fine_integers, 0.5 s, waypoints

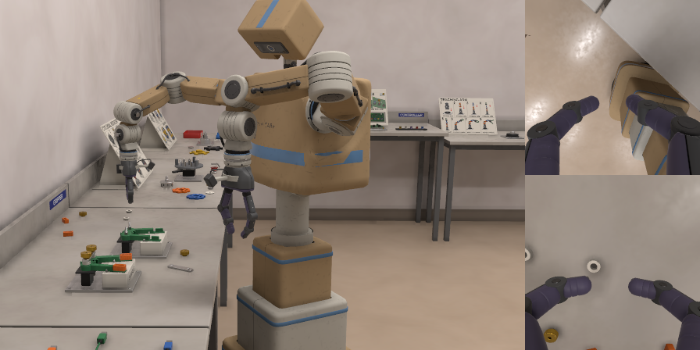R 340 -509 68, 0 1 -100, 23 97 1, 34, tips 0 -28 130, 0 23 131. L 350 339 191, -1 0 -100, 27 -96 0, 27, tips 0 22 146, 0 -22 146. Base. Camera 983 1628 602, -47 -86 -20, -88 47 1
34003,-50933,6786,-3686,-31194,-157,3399,0,-2786,12990,0,2273,13070,34987,33904,19066,-31130,-4215,81,2729,0,2220,14589,0,-2169,14628,0,0,0

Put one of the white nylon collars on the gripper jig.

30771,-63479,3566,-1329,-31378,-58,2972,0,-2343,12973,0,2248,13012,35016,33893,19057,-31132,-4215,86,2775,0,2287,14581,0,-2180,14626,1,-3,-5
